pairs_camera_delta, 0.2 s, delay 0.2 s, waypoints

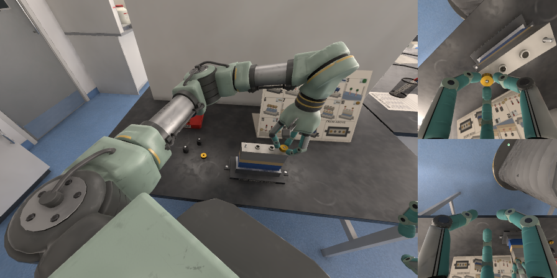R 344 181 242, 0 70 72, -80 -43 42, 41, tips 0 -29 146, 24 14 146, -24 14 146. L 241 21 479, 0 69 72, -97 -17 17, 25, tips 0 20 147, 18 -11 146, -16 -11 147. Base. Head 37 46. Camera 1333, 0 -69 -72

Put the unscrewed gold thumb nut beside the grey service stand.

R: position x=+0 y=+0 z=+0 rotation rx=+0.0 ry=+0.0 rz=-0.1 grip=+1 thumb thumb_x=+0 thumb_y=+0 thumb_z=+0 index index_x=+0 index_y=+0 index_z=+0 middle middle_x=+0 middle_y=+0 middle_z=+0 | L: position x=+0 y=-3 z=-3 rotation rx=+0.1 ry=+40.1 rz=+41.8 grip=+5 thumb thumb_x=+0 thumb_y=+2 thumb_z=+0 index index_x=+2 index_y=-1 index_z=-1 middle middle_x=-2 middle_y=-1 middle_z=-1 | base forward=+1 left=+0 turn_left=+0.0 | head pan=-0.1 tilt=+0.0
